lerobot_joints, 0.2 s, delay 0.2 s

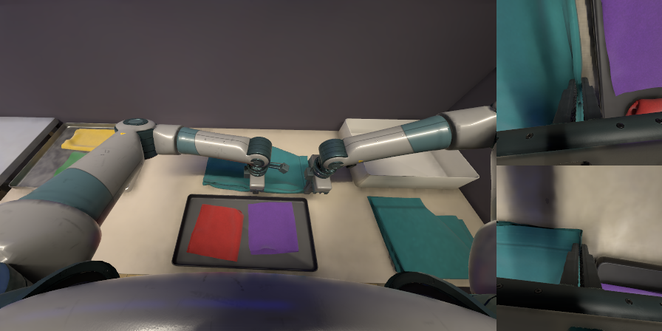R joints 88 44 -124 125 -118 62 -1, 460 -229 22, 6 0 -100, -100 1 -6, 4. L joints 67 15 -96 110 62 -88 7, 460 -19 19, 5 0 -100, -100 1 -5, 11. Torso joints 762. Base. Camera 127 1 676, 56 2 -83, 3 -100 0
{"right_j1.pos": 87.9, "right_j2.pos": 44.5, "right_j3.pos": -123.8, "right_j4.pos": 125.2, "right_j5.pos": -117.6, "right_j6.pos": 62.5, "right_j7.pos": -0.8, "right_grip.pos": 3, "left_j1.pos": 66.8, "left_j2.pos": 14.8, "left_j3.pos": -95.7, "left_j4.pos": 110.4, "left_j5.pos": 62.2, "left_j6.pos": -87.8, "left_j7.pos": 7.0, "left_grip.pos": 8, "t1.pos": 762.3, "forward.pos": 0.0, "left.pos": 0.0, "turn_left.pos": 0.0}

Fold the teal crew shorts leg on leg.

{"right_j1.pos": 89.9, "right_j2.pos": 45.7, "right_j3.pos": -122.9, "right_j4.pos": 128.4, "right_j5.pos": -118.8, "right_j6.pos": 64.7, "right_j7.pos": 1.0, "right_grip.pos": 2, "left_j1.pos": 68.8, "left_j2.pos": 15.0, "left_j3.pos": -95.0, "left_j4.pos": 113.9, "left_j5.pos": 61.3, "left_j6.pos": -89.9, "left_j7.pos": 9.7, "left_grip.pos": 5, "t1.pos": 762.3, "forward.pos": 0.0, "left.pos": 0.1, "turn_left.pos": 0.0}
